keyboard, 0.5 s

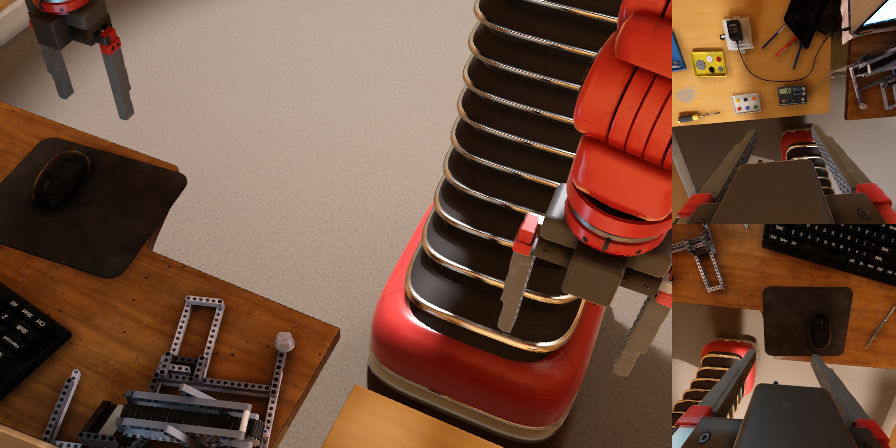R -292 590 728, 0 100 0, -90 0 44, 80. L 179 503 329, 0 100 0, -90 0 44, 80. Camera 1531, 0 75 66, 100 0 0

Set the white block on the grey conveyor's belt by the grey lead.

R> d1 f49 L> f50
